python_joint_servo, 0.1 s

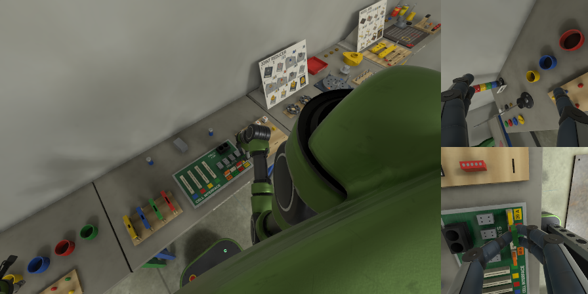R joints 37 -7 109 21 -75 142, 397 -424 104, -11 0 -99, -99 -1 11, 2, tips 0 -10 144, 12 9 147, -12 10 146. L joints 36 1 120 0 -109 0, 473 511 248, 63 47 -62, -50 -37 -78, 126, tips 0 75 145, 12 -74 147, -12 -74 147. Torso joints 775. Base. Head -37 57. Camera 88 -42 927, 43 -33 -84, -60 -80 0
right.servo_j([0.646, -0.115, 1.897, 0.359, -1.310, 2.471])
right.gripper.move(0.002)
right.move_thumb(0.000, -0.010, 0.144)
right.move_index(0.012, 0.009, 0.147)
right.move_middle(-0.012, 0.010, 0.146)
left.servo_j([0.636, 0.011, 2.091, -0.002, -1.900, 0.004])
left.gripper.move(0.126)
left.move_thumb(0.000, 0.075, 0.145)
left.move_index(0.012, -0.074, 0.147)
left.move_middle(-0.012, -0.074, 0.147)
torso.move(0.775)
base.move(0.000, 0.000, 0.000)
head.move(-0.648, 0.999)

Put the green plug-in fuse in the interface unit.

right.servo_j([0.501, -0.189, 1.931, 0.298, -1.230, 2.601])
right.gripper.move(0.000)
right.move_thumb(0.000, 0.016, 0.129)
right.move_index(0.012, -0.013, 0.135)
right.move_middle(-0.012, -0.012, 0.135)
head.move(-0.645, 1.000)
